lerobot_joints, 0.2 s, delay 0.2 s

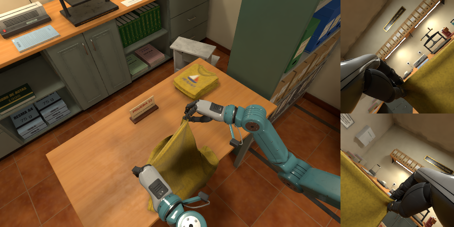R joints 43 13 -9 108 33 -58 -4, 639 -137 284, 62 33 -71, 65 30 70, 0, tips 16 35 125, 22 49 125, 4 45 124. L joints 94 35 -90 124 5 -92 89, 577 109 293, 69 5 -72, -72 -1 -69, 0, tips 15 -37 125, 22 -50 126, 3 -48 126. Torso joints 284. Base. Camera 329 174 880, 48 -37 -80, -66 -75 -5
{"right_j1.pos": 43.1, "right_j2.pos": 12.9, "right_j3.pos": -9.4, "right_j4.pos": 108.1, "right_j5.pos": 33.0, "right_j6.pos": -57.9, "right_j7.pos": -3.7, "right_grip.pos": 0, "right_thumb_x.pos": 15.7, "right_thumb_y.pos": 34.8, "right_thumb_z.pos": 124.6, "right_index_x.pos": 21.6, "right_index_y.pos": 48.7, "right_index_z.pos": 125.2, "right_middle_x.pos": 4.4, "right_middle_y.pos": 44.9, "right_middle_z.pos": 124.2, "left_j1.pos": 94.4, "left_j2.pos": 35.1, "left_j3.pos": -89.9, "left_j4.pos": 124.4, "left_j5.pos": 5.4, "left_j6.pos": -92.3, "left_j7.pos": 88.6, "left_grip.pos": 0, "left_thumb_x.pos": 14.9, "left_thumb_y.pos": -36.9, "left_thumb_z.pos": 124.8, "left_index_x.pos": 22.0, "left_index_y.pos": -50.1, "left_index_z.pos": 125.5, "left_middle_x.pos": 3.1, "left_middle_y.pos": -47.6, "left_middle_z.pos": 125.7, "t1.pos": 283.9, "forward.pos": 0.0, "left.pos": 0.0, "turn_left.pos": 0.0}

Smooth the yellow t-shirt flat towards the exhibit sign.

{"right_j1.pos": 43.1, "right_j2.pos": 12.2, "right_j3.pos": -13.2, "right_j4.pos": 104.1, "right_j5.pos": 24.6, "right_j6.pos": -53.9, "right_j7.pos": 2.5, "right_grip.pos": 0, "right_thumb_x.pos": 18.3, "right_thumb_y.pos": 66.3, "right_thumb_z.pos": 110.5, "right_index_x.pos": 18.8, "right_index_y.pos": 28.2, "right_index_z.pos": 115.0, "right_middle_x.pos": 5.1, "right_middle_y.pos": 37.2, "right_middle_z.pos": 119.6, "left_j1.pos": 94.3, "left_j2.pos": 37.4, "left_j3.pos": -91.0, "left_j4.pos": 116.1, "left_j5.pos": 6.6, "left_j6.pos": -78.2, "left_j7.pos": 86.9, "left_grip.pos": 0, "left_thumb_x.pos": 18.5, "left_thumb_y.pos": -68.4, "left_thumb_z.pos": 110.4, "left_index_x.pos": 18.5, "left_index_y.pos": -30.1, "left_index_z.pos": 115.5, "left_middle_x.pos": 5.7, "left_middle_y.pos": -36.3, "left_middle_z.pos": 119.1, "t1.pos": 284.1, "forward.pos": 0.1, "left.pos": 0.0, "turn_left.pos": 0.0}
